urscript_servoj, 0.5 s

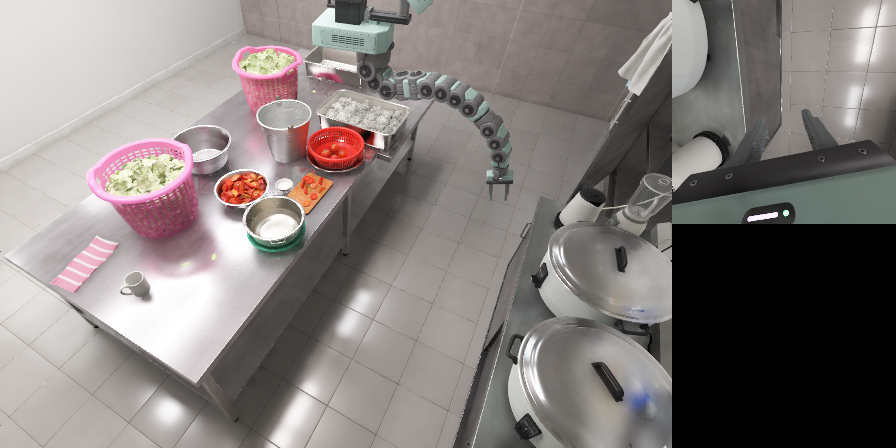R joints 11 35 2 -12 1 -14 71, 810 -161 1006, 25 -3 -97, -97 -7 -24, 54. Torso joints 415. Base. Camera 506 -1634 2255, -22 63 -74, 94 33 0
servoj([0.1992, 0.6169, 0.0310, -0.2147, 0.0210, -0.2469, 1.2335])
rq_move(129)
set_torso([0.415])
set_base([0.000, 0.000, 0.0000])

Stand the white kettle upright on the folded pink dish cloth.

set_base([0.146, 0.066, 0.0524])
